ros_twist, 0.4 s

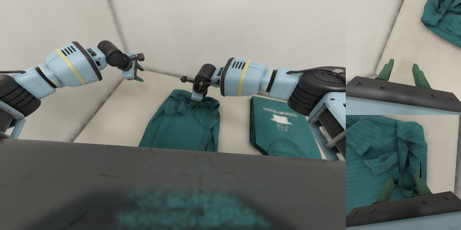R 575 -80 861, 22 10 -97, 97 -15 20, 55. L 656 214 951, 49 -26 -83, -86 0 -50, 50. Base. Camera 142 5 1372, 53 4 -85, 7 -100 0

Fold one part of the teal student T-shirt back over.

right_twist: {linear: {x: -0.007, y: 0.007, z: -0.081}, angular: {x: 0.00, y: 0.05, z: -0.03}}
right_gripper: {position: 0.055}
left_twist: {linear: {x: 0.000, y: 0.000, z: 0.000}, angular: {x: 0.00, y: 0.00, z: 0.00}}
left_gripper: {position: 0.050}
cmd_vel: {linear: {x: 0.000, y: 0.000}, angular: {z: 0.000}}
